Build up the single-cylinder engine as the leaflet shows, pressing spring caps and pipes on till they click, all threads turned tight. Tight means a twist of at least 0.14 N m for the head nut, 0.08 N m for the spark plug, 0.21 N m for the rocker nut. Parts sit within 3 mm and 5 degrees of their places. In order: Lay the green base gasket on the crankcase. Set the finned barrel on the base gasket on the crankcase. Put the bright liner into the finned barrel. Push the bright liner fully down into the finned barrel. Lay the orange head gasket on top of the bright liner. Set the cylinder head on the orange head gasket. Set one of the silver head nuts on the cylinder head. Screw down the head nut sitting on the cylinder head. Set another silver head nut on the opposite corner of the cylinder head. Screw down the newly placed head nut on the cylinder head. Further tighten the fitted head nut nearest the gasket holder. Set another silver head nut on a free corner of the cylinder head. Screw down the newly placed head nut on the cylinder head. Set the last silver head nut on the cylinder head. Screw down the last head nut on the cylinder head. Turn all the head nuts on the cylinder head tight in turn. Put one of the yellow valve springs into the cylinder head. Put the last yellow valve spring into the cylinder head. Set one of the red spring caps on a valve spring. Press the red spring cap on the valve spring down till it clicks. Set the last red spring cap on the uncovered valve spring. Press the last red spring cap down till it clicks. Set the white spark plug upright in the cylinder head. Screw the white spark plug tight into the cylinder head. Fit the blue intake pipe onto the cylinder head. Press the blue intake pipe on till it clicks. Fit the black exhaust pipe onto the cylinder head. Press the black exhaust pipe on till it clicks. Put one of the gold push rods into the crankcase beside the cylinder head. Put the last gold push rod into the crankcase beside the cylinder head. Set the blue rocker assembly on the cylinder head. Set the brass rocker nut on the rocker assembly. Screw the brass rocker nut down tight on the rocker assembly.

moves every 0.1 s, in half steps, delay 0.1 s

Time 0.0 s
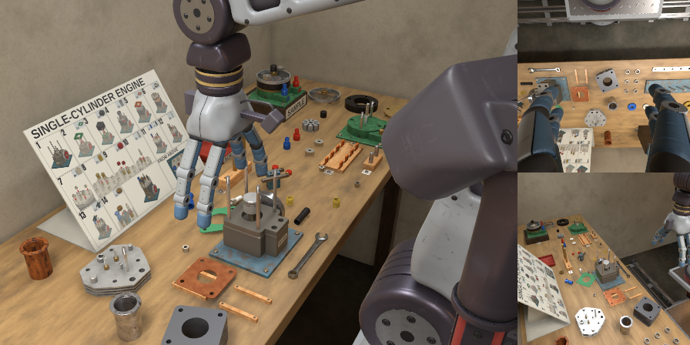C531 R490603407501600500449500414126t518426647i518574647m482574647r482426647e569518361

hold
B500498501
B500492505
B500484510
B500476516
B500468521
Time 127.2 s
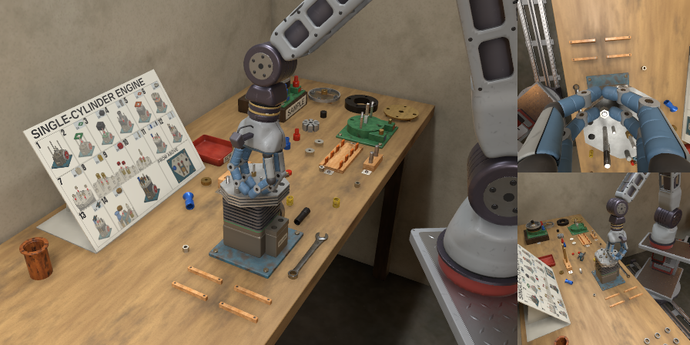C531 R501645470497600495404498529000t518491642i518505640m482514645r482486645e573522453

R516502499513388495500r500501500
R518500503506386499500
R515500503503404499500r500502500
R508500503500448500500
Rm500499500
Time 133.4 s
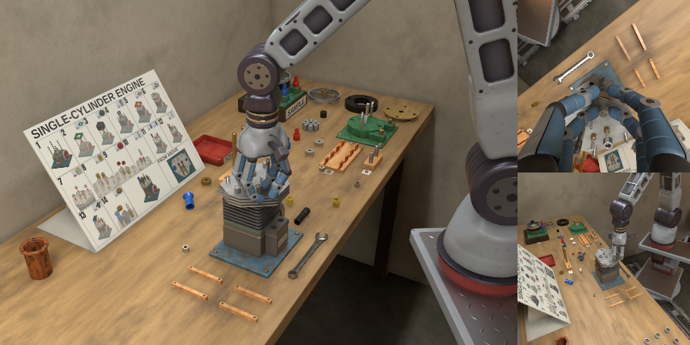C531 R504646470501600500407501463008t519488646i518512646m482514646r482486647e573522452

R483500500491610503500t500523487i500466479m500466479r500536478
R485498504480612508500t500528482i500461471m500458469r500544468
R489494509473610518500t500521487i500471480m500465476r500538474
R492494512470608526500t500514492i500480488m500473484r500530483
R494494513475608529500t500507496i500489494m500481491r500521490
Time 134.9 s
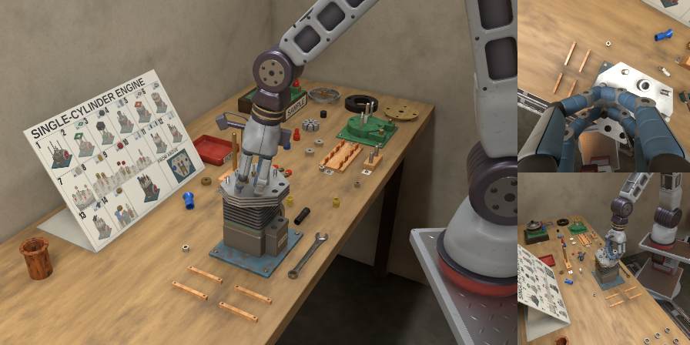C531 R498645474479598501504500600000t519493642i518501640m482511645r482490645e578521453

R500500500499498497500t500509495i500488493m500482492r500518492
R500500500500492500500t500499500i500501500m500500501r500500501
R501500498502482504500t500499500i500501500
R502500497503470509500t500499500m500501500r500500499
R505500493503454514500r500501499
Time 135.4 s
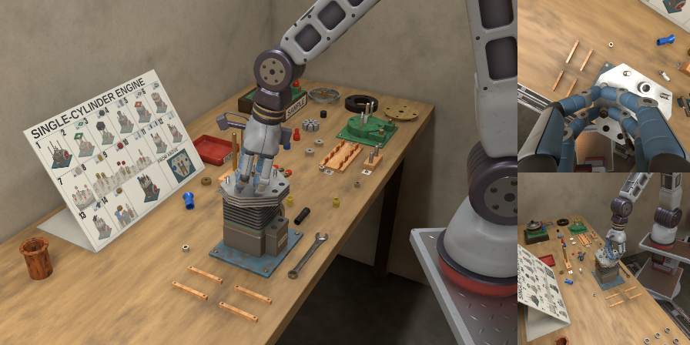C531 R498645473475597498488499599000t519490643i518504640m482513646r482487646e579520453

R506500495501440516500t500499500i500501500m500501499r500499499
R506500495501434516500t500501500m500501499
R503502492506422502500r500500499
R504504488517404483500
R502506487527394472500
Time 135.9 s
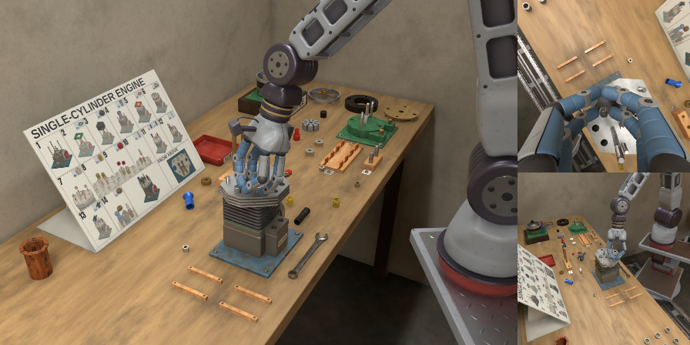C531 R499645471482598488426495567000t519490643i518505641m482515645r482485645e578521455

R506506487530392470500i500499500
R510506492528390478500r500502500
R513504495520388489500
R517500500511386498500
R517500504506386499500
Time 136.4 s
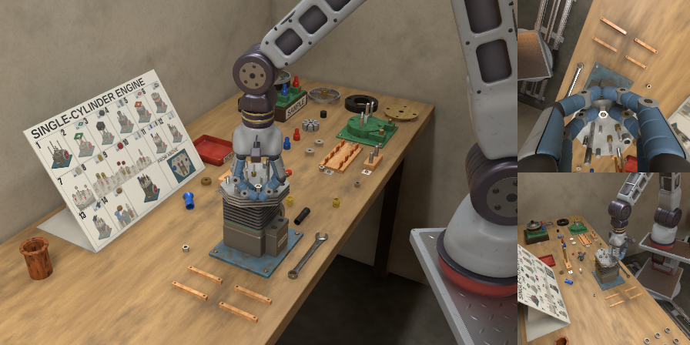C531 R503646470500600500404500472000t519490643i518505641m482515645r482485646e573522452

R511500505501418498500
R504500501500462500500r500502499
Rr500502499
hold
Rt500496502i500509505m500503502r500499501
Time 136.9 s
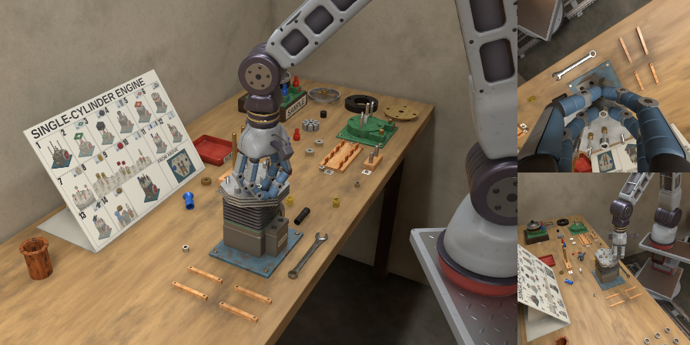C531 R504646470500600500415500447000t519490643i518505641m482515645r482486645e574522452

R500500500500502500500t500497504i500507506m500499502r500498501
R498500499500506500500t500498503i500505505m500498501r500498501
R498500499500516500500t500501502i500501502m500496500
R496502499500528500500t500505498i500492497m500490497r500510497
R491500499500556500500t500519491i500473485m500473486r500529486
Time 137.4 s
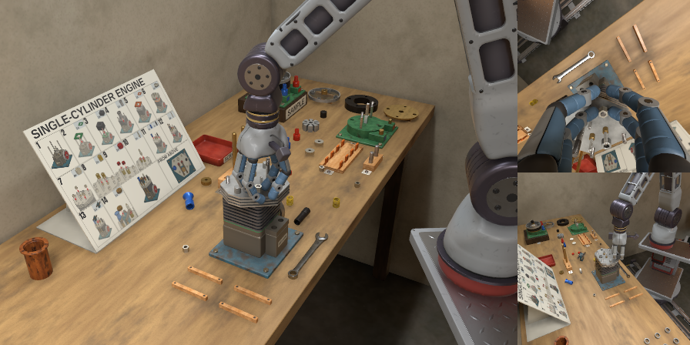C531 R504646470500600500410500457005t519489646i518510646m482513646r482485646e574522452

R485500497498590499500t500528482i500460472m500460472r500542472
R484498499492610502500t500524485i500467477m500462474r500540474
R485496504483612507500t500516490i500477485m500470482r500532482
R487494508474610516500t500509494i500486492m500479489r500523489
R490494510470608526500t500502498i500496498m500488495r500514495
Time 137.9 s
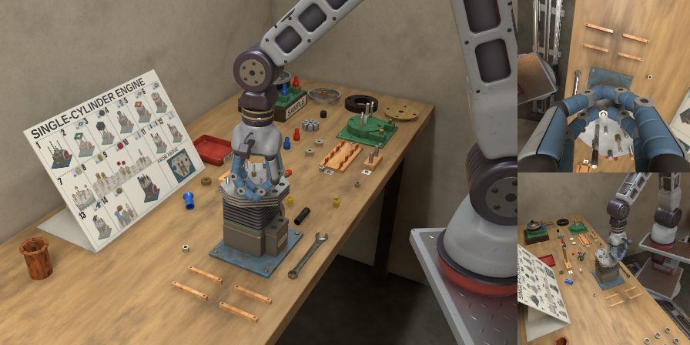C531 R500645470490599489416497554000t519493644i518503643m482511646r482488645e574522454

R495496511475610529500t500495501i500506502m500497499r500504499
R496496512481610528500i500507502m500497499
R495500511488594514500
R496502509495574494500t500507497i500491496m500483493r500516494
R494504505498560482500t500523487i500469479m500464477r500536478
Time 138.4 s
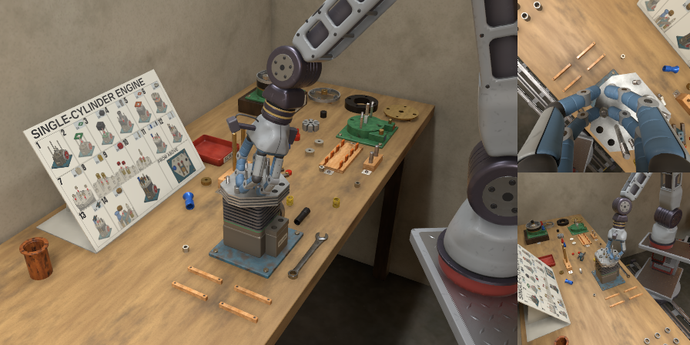C531 R498644473471596495478498598002t519489644i518508644m482512646r482487646e581520453

R494504505498554479500t500535474i500455458m500450455r500550456
R497502505497536486500t500532475i500458459m500449453r500551454
R498500503499516494500t500527480i500465470m500454462r500545463
Rt500529478i500464468m500452459r500547460
R500500500t499530477i500462466m500451457r500548458
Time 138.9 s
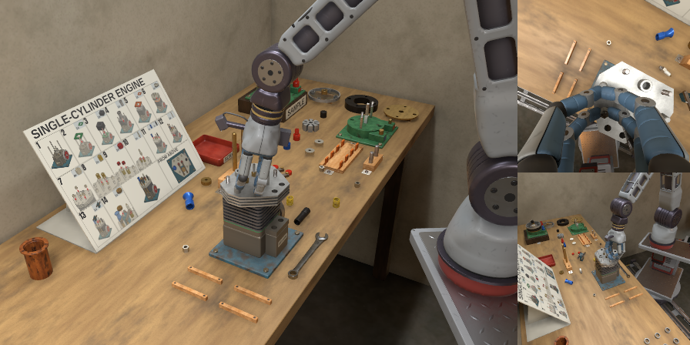C531 R498645474480598500504500600000t519494642i518502641m482511645r482489645e578521453

Rt500526483i500467474m500457468r500542468
R500500500500498500500t500510495i500486492m500481491r500519491
R500500500502494501500t500499500i500501500m500500501r500500501
R501500498502486504500t500498500m500501500r500499500
R501500496503472509500i500501500
R503500495503456514500m500500499r500500499
R505500493501442516500t500499500i500501500m500502500r500499500
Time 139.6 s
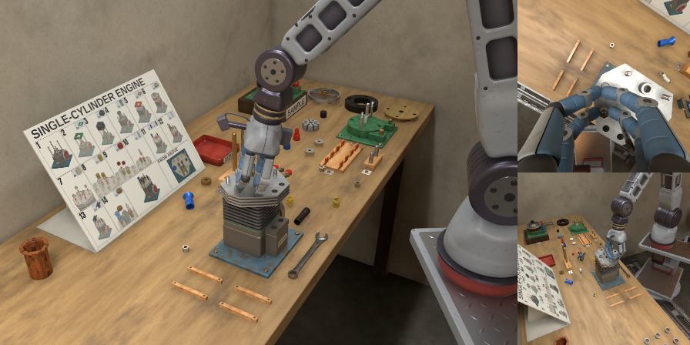C531 R498645473475597498489499599000t519491643i518505641m482514646r482487646e580520453

R506500495501434516500r500499500
R505502493505422503500t500500499
R502504489516406484500t500501500r500499500
R502508487527396472500t500501500
R506508487532392468500
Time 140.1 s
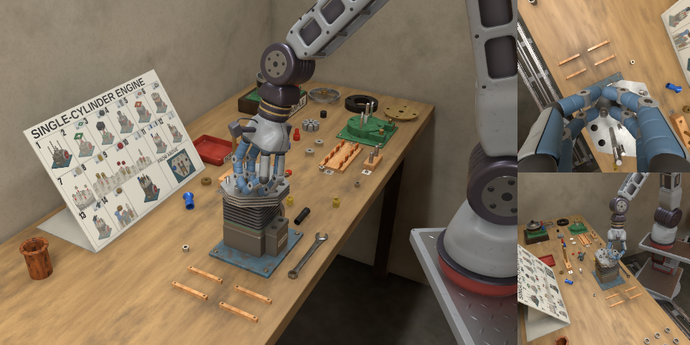C531 R499645470485598488421495561000t519490643i518505641m482515646r482485645e576521455

R511506491529390476500
R513504495521388488500
R517502500512386496500
R517500504504386501500r500501499
R512500504500414500500
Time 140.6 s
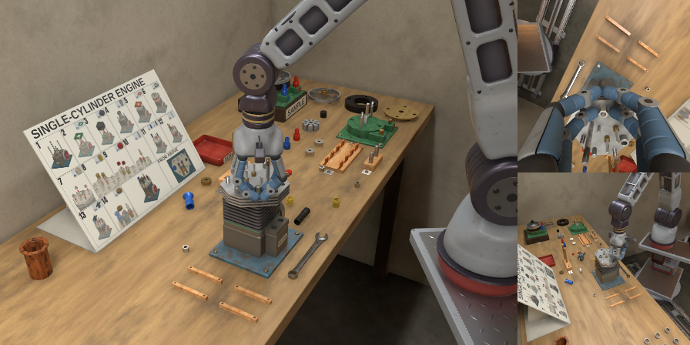C531 R503646470501600500403501474000t519490643i518506641m482515646r482484646e573522452

R506500502500458500500t500498501i500504501m500502500r500499500
Rt500496502i500507503r500498501
Rr500498501
Rt500494503i500508504m500501501r500498501
Rt500499502i500502503m500497501r500502501
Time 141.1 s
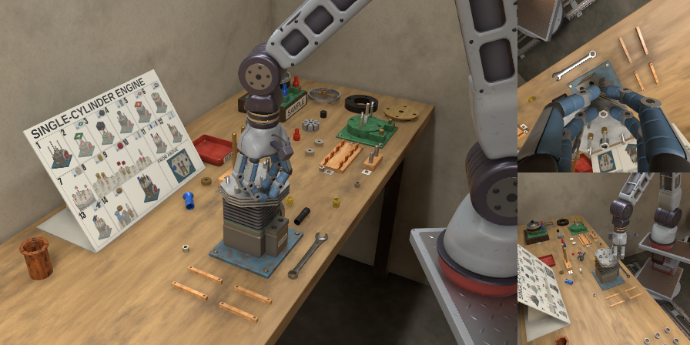C531 R504646470500600500415500448009t519487645i518512644m482517646r482484646e574522452

R498500499500504500500t500502501i500500502r500504500
R498500499500514500500i500497501m500495500r500504500
R497502498500526500500t500501500i500499500m500498500r500502500
R492502497498554499500t500511495i500483492m500482492r500518492
R487502498498588499500t500522488i500467480m500467480r500534480
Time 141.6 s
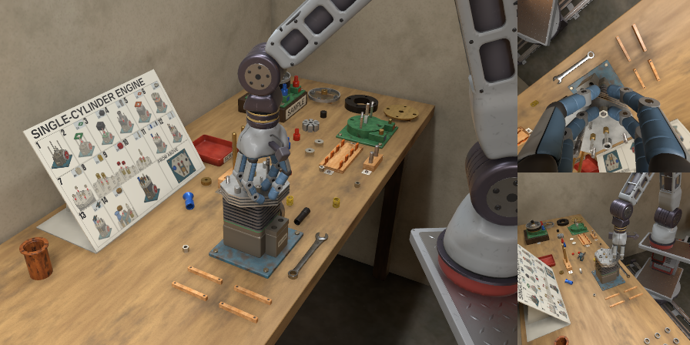C531 R504646470500600500408500460008t519488646i518512647m482513647r482486647e573522452

R483500500493608503500t500529481i500460470m500458469r500542469
R483496503484612506500t500520488i500471480m500464476r500537476
R487494508475610515500t499513492i500481488m500472484r500529484
R490494510471608524500t499506496i500490494m500480490r500520490
R495494511474608531500t500499499i500499499m500489495r500511496
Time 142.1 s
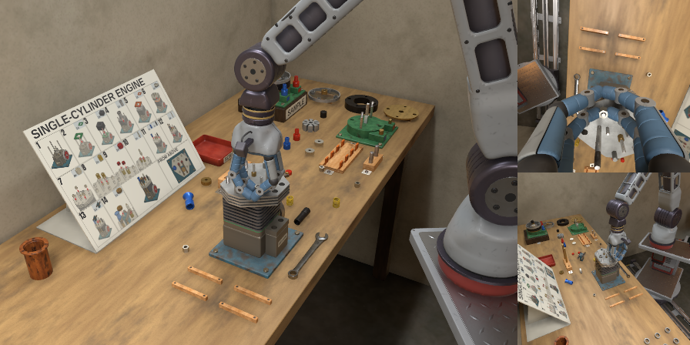C531 R500645470490599490415497552000t519493643i518503642m482511645r482488645e576522455

R496496512481610528500t500493502i500509503m500499499r500502500
R496498512488598514500m500498499
R496500509493576495500
R494504505497560483500t500516491i500478487m500471484r500527485
R494504505496556481500t500533478i500459466m500453463r500546464
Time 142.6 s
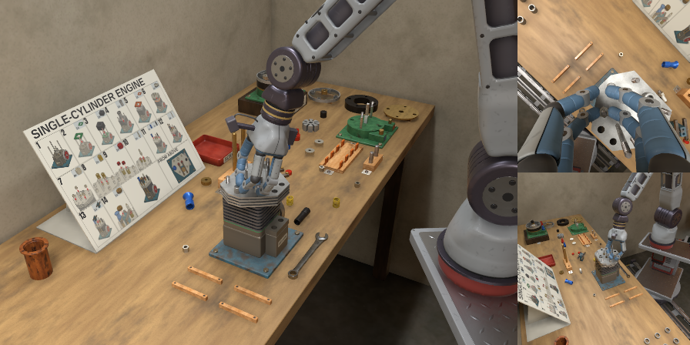C531 R498645473474596498487499599001t518489644i518507643m482513646r482488645e581520453

R497504505497540486500t500538470i500455454m500447448r500552449
Rt500530477i500463465m500451456r500548457
R500500500t500528479i500464470m500452459r500547460
Rt500533474i500460462m500448450r500550452
Rt500529479i500464469m500453460r500546461
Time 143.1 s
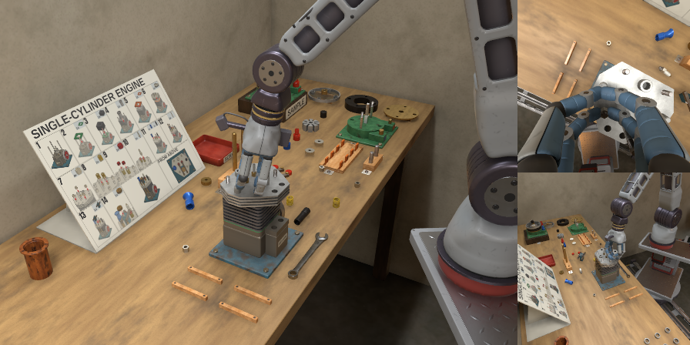C531 R498645474479598501504500600000t518493642i518502640m482511645r482489645e578521453

R500500500501500498500t500513493i500483490m500476488r500523488
R500500500500496500500t500499500i500501500m500500501r500501500
R499498497502486504500t500499500r500500501
R501500496503474509500m500501500r500500499
R503500495503456514500t500500499i500500499r500501499
R506500495501442516500m500500499r500500499
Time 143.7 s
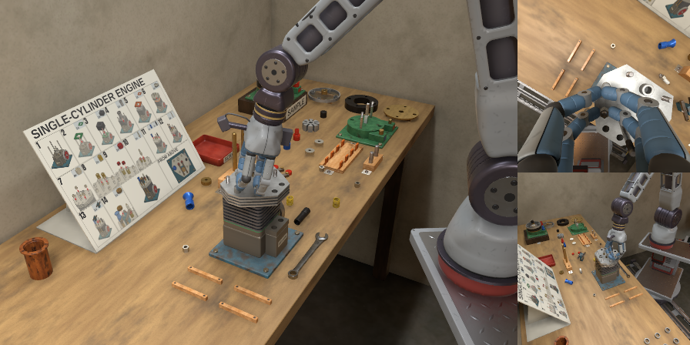C531 R498645473473596496479498598000t518491642i518505640m482514646r482487645e580520453

R505500493500436517500
R503500492504424505500t500501500m500500499
R502502489515408486500
R504506488525396474500m500499499
R506508487530392470500
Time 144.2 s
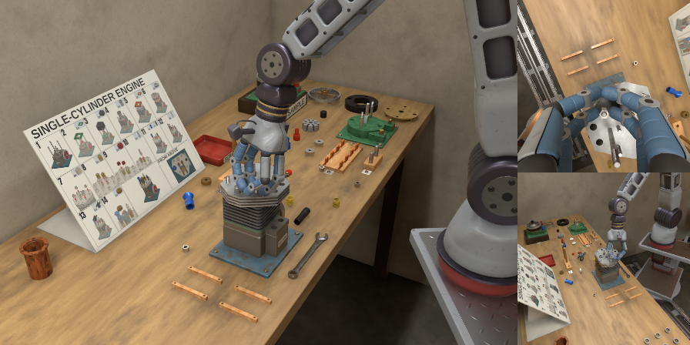C531 R499645470484598488422495562000t518491642i518505640m482514645r482486645e576521455

R510506492529392476500m500499500
R513504495522390486500
R516500499512386496500r500502499
R516500501506384499500
R514500505502408501500
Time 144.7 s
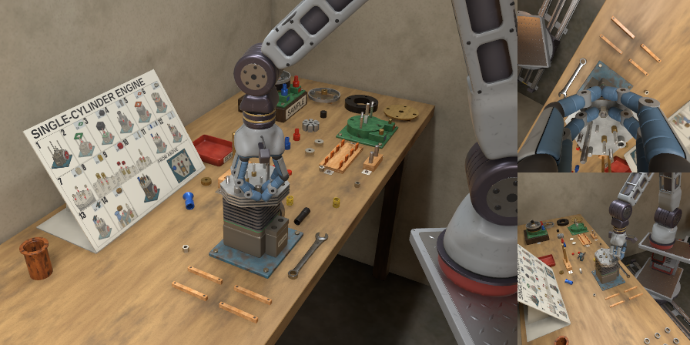C531 R504646470501600500406501466000t518491642i518505640m482514645r482485645e573522452

R506500502500454500500r500503499
Rr500503499
hold
R500500500500500500500r500503499
hold
Rr500504499
R498500499500502500500t500495505i500509507m500500502r500497502
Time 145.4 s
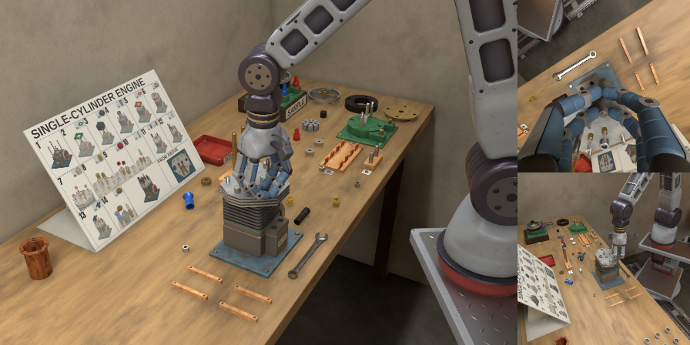C531 R504646470501600500415501447000t518491642i518505640m482514645r482486645e574522452

R498500499500504500500t500496505i500508507m500498502r500496502
R498500499500512500500t500498503i500506505m500498501
R497500501500524500500t500503499i500497499m500493498r500507498
R493502500500550500500t500518491i500476488m500475487r500528488
R488502496500584500500t500528484i500462475m500461474r500542475
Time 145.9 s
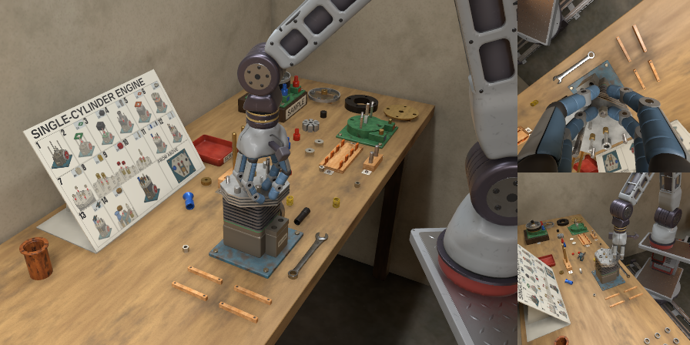C531 R503646470501600500406501465000t518492645i518506644m482512646r482487646e573522452

R484500499493606503500t500527482i500464473m500457468r500543470
R483496503484612506500t500519488i500473482m500464477r500536478
R487494508475612515500t500513492i500482489m500472484r500528485
R490494510471610524500t500506497i500491495m500481491r500519492
R494494513473608528500t500499500i500501500m500490496r500510497
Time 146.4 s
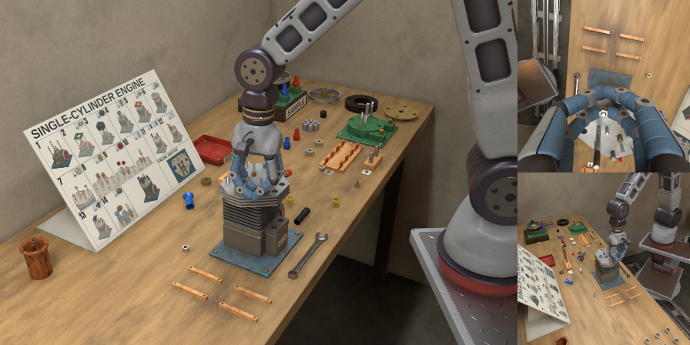C531 R500645470487598489419496559000t518493644i518504643m482511646r482488645e576522455

R496496512479608527500t500494502i500507503m500497499r500503500
R498498511487598515500t500494501i500507502
R496502509494578498500t500496501r500503499
R493504507496564485500t500509495i500487493m500480490r500519491
R494504505498556479500t500524486i500468479m500463476r500536477
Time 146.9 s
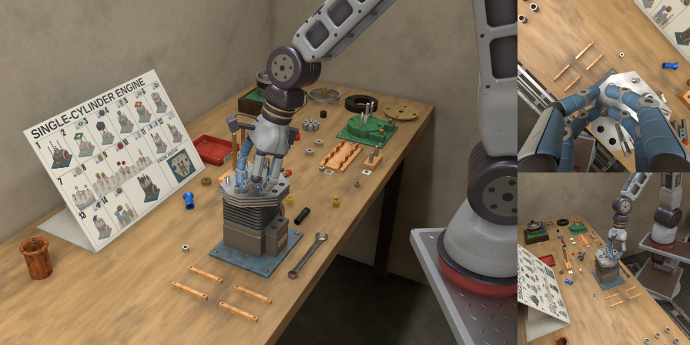C531 R498644473473596497486499599003t518489645i518508643m482512646r482487646e581520453

R495504504499540484500t500535474i500456460m500449454r500550456
R498502503500518493500i500461463r500550455
Rt500528480i500465471m500453461r500546462
R500500500t500534473i500459461m500447449r500551451
Rt500532476i500461465m500450455r500549457
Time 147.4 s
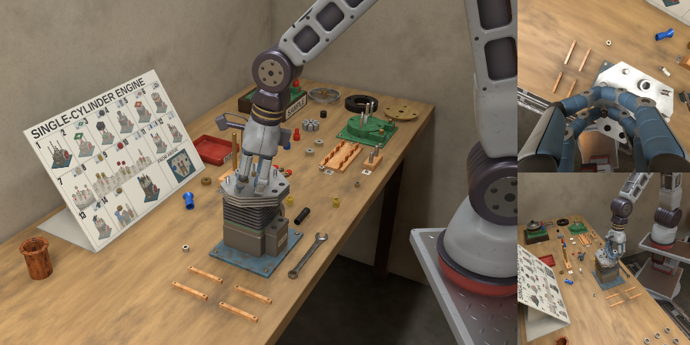C531 R498645474480598501504500600000t519493642i518502640m482511645r482489645e578521453

R500500500500500500500t500515491i500480487m500472484r500527485
R500500500500496500500t500499500i500501500m500499500r500500501
R499500497502486504500t500499500m500501500
R501500496503476509500r500500499
R503500495503460514500t500500499r500500499
R506500495501444516500t500499500i500501500m500500499r500499500
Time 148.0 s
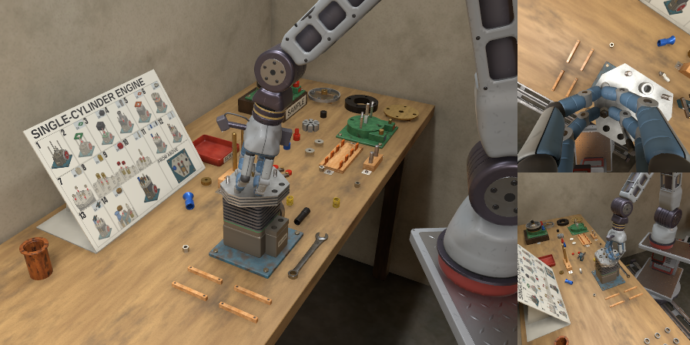C531 R498645473476597499491499600000t519491643i518504641m482514646r482487646e580520453

R506500495501436516500m500501500r500498500
R505500493504426508500t500501500
R502504489514408487500
R502506487524396473500
R505508486532392468500
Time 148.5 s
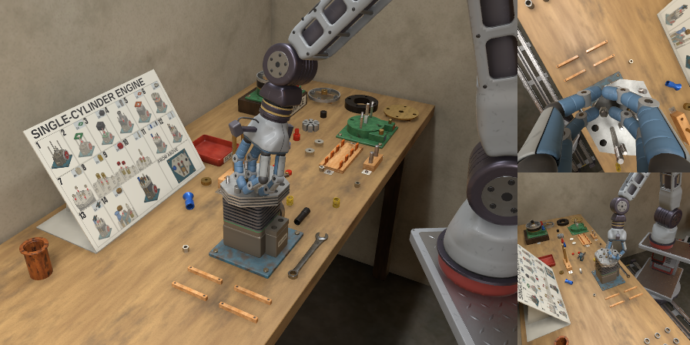C531 R499645471480597487430495571000t519491643i518505641m482515646r482485645e577521455

R511506491530392474500
R513504495522390486500r500501500
R516502499513386495500
R516500501506384499500
R515500503501406498500
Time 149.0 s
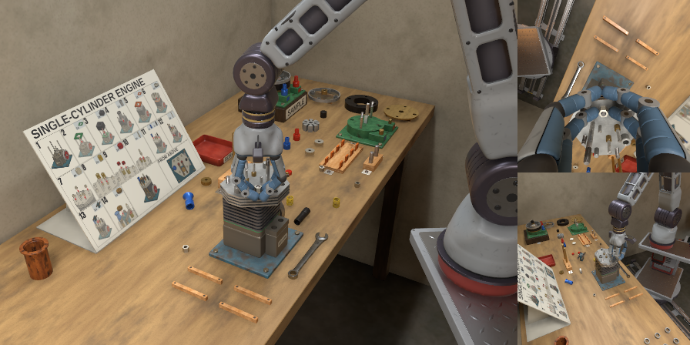C531 R503646470501600500402501478000t519491643i518505641m482515646r482485646e573522452

R508500503500450500500
R502500501500484500500t500499500i500502501m500501500r500500499
Rt500497501i500505502m500502500r500498500
hold
R498500499500502500500t500496504i500506505m500498501r500501502
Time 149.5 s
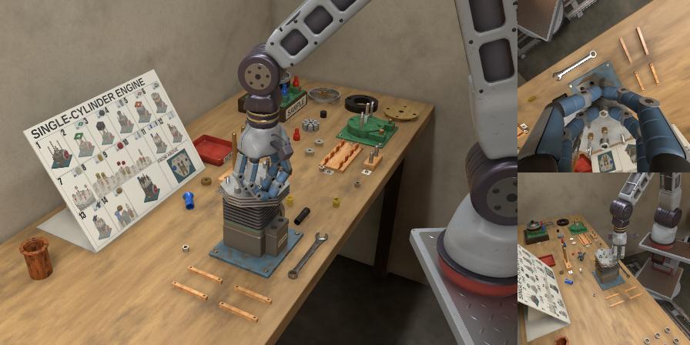C531 R504646470501600500415501447004t519489644i518509642m482516646r482484645e574522452

R498500499500504500500t500498503m500497501r500502501
R498500499500512500500t500500502i500502503r500503501
R498500499500524500500t500502499i500498499m500495498r500505498
R494502498500548500500t500515493i500478489m500477489r500523489
R488502496500580500500t500527483i500462474m500461473r500540473
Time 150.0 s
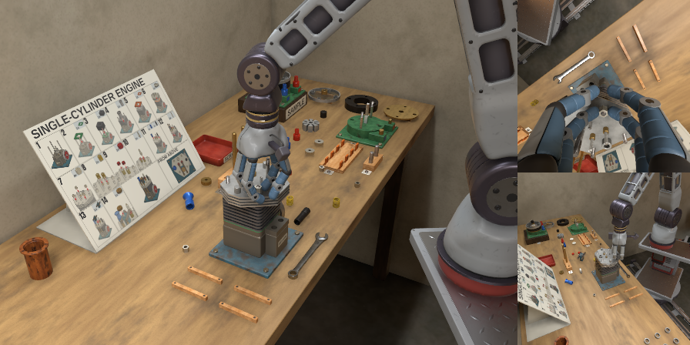C531 R504646470501600500409501459008t519488646i518512646m482513646r482486646e573522452

R484500499494604501500t500533477i500457464m500452461r500548461
R483496503485612507500t500524483i500467474m500458468r500543468
R487494508475612515500t500518489i500475483m500465477r500536477
R490494510471610524500t500511493i500483490m500473485r500528485
R492494512473608528500t500505497i500492496m500481491r500520491
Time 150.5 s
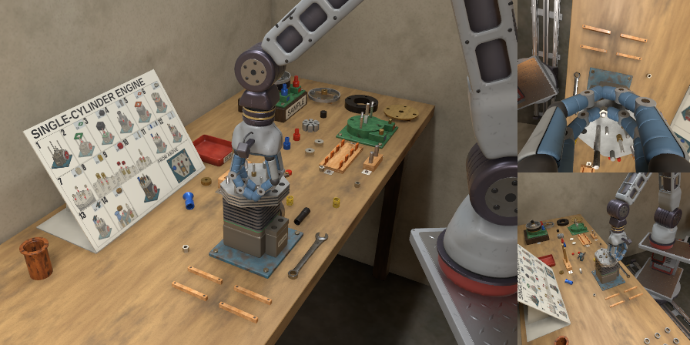C531 R500645470491599490413497549000t519494643i518503642m482511645r482488645e575522455

R496496512479608527500t500498500i500501500m500490496r500510496
R496498512486600517500t500492502i500510504m500498499r500502500
R496500509493580500500m500498499
R495502507496564485500t500501499i500500499m500489495r500510496
R494504505498556479500t500522488i500472481m500465478r500534479
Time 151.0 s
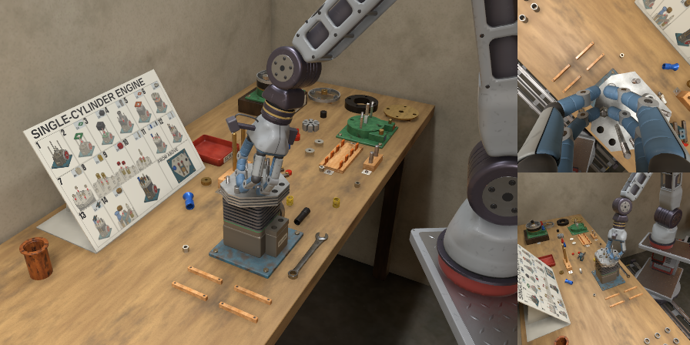C531 R498644473473596497485499599006t519486645i518509644m482513646r482487646e581520453

R494504505499542484500t500537474i500457461m500450456r500550457
R498500503500522493500t500533473i500459459m500448449r500552450
Rt500527480i500465470m500453460r500547460
Rt500532474i500462463m500449450r500550451
R500500500500500500500t500532475i500461464r500550452
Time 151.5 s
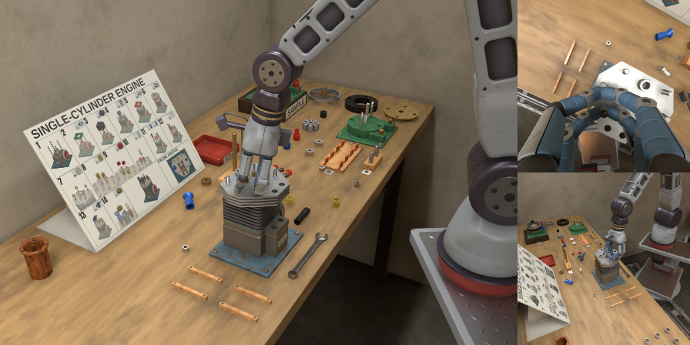C531 R498645474480598501504500600000t519493641i518502639m482511645r482489645e578521453

hold
Rt500524484i500469477m500458469r500541470
R500498500500498500500t500507496i500490495m500485494r500514494
R500498500500494500500t500499500i500501500m500500501r500501500
R501498498504482505500t500499500r500500499
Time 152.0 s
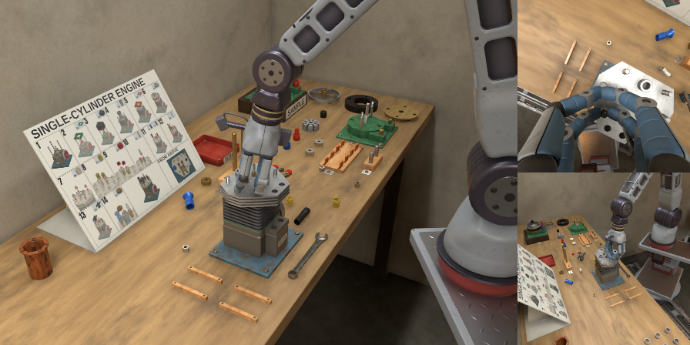C531 R498645474480598500502500600000t519492642i518503640m482512645r482488645e578521453

R501500496505468511500m500501499r500500499
R505500493503452514500t500500499i500500499r500501499
R505500493500440517500
R506498495501434516500t500501500
R503500492507420500500t500502500
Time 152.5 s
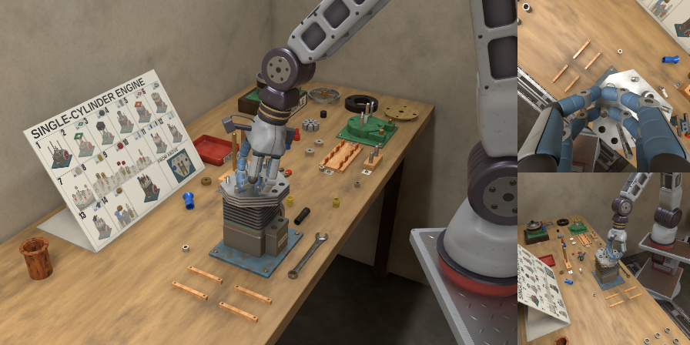C531 R498644472470595492465497594000t519490642i518505639m482514645r482486645e582520454

R504504488518404481500
R505506486528394471500i500499500
R508508488532392468500r500503499
R510506492528390478500
R513502495520388489500r500503499
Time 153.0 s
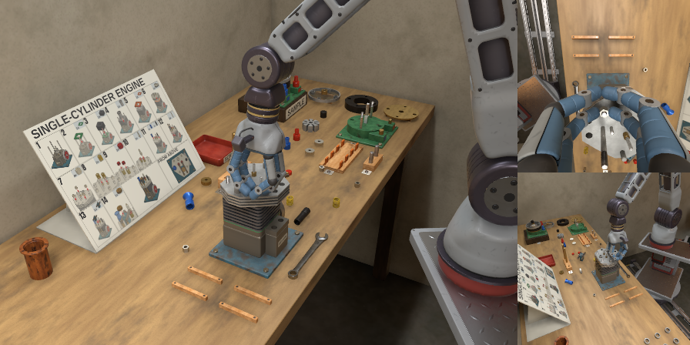C531 R501646470497600495405499531000t519491642i518505640m482514645r482486645e572523453

R516500501509386497500m500499500
R517500504503388499500
R511500505500422500500r500504499
R504500501500466500500
R500500500500492500500r500504499
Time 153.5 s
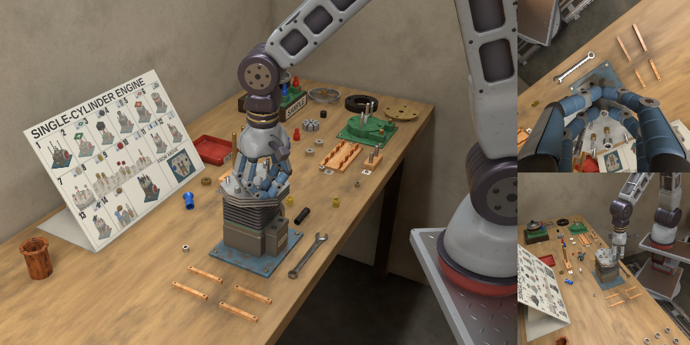C531 R504646470501600500414501449000t519491642i518505640m482514645r482486645e574522452

hold
Rr500505498
Rt500493504i500512507m500502501r500500501
R498500499500502500500t500496504i500508507r500498501
R498500499500506500500i500506506m500502501
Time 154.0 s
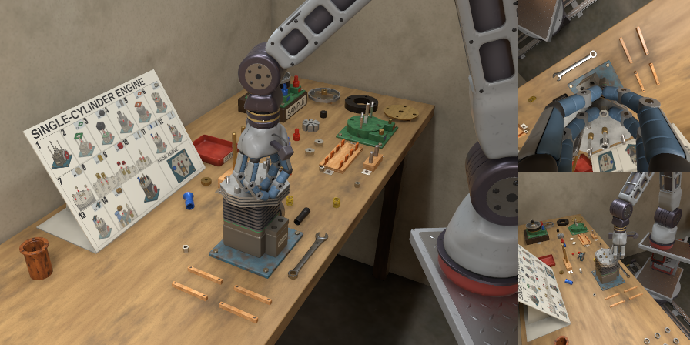C531 R504646470501600500415501448009t519487645i518512645m482515646r482485646e574522452

R497502498500516500500t500502502i500499502
R497502498500530500500t500507497i500488495m500487495r500514495
R491500499500560500500t500522488i500467480m500465481r500535481
R485500497499592502500t500533476i500455462m500452463r500549462
R483498500491610503500t500528481i500463469m500455466r500546465
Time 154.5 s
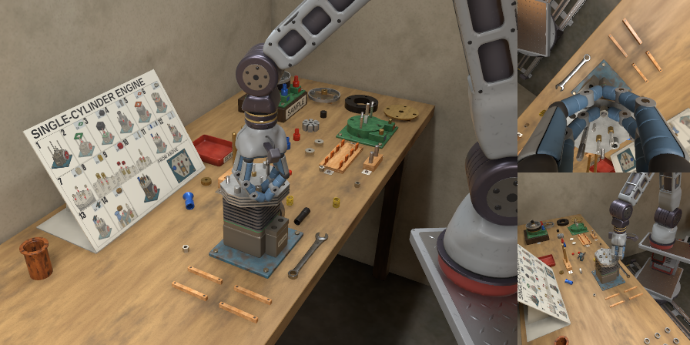C531 R502646469500600499400500498000t519494643i518503642m482510644r482488645e572522452

R485496504482612509500t500521486i500471478m500463475r500540473
R487494508473610518500t499515491i500479486m500470482r500533481
R490494510470608526500t499508495i500488493m500478489r500524488
R494494513473610528500t500501498i500497498m500487494r500515494
R496496512482610526500t500494501i500507502m500496499r500505499
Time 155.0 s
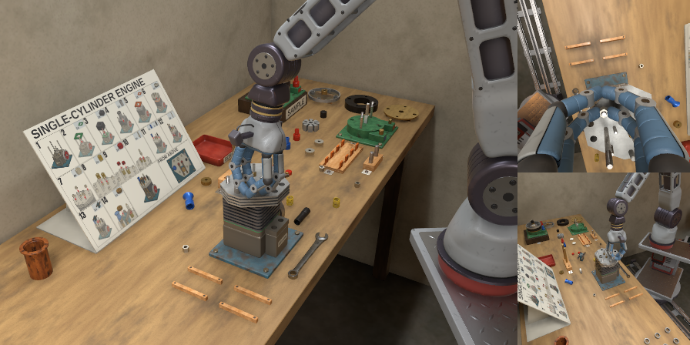C531 R499645471478597487437495577000t518492643i518504642m482511645r482488645e579521455

R498500511490592510500t500493502i500509503m500498499r500503500
R494502508495570494500
R493504507495558482500t500510495i500486493m500478489r500522490
R494504505496552481500t500529482i500463473m500458470r500542470
R497504505500536486500t500539469i500453453m500447448r500553447
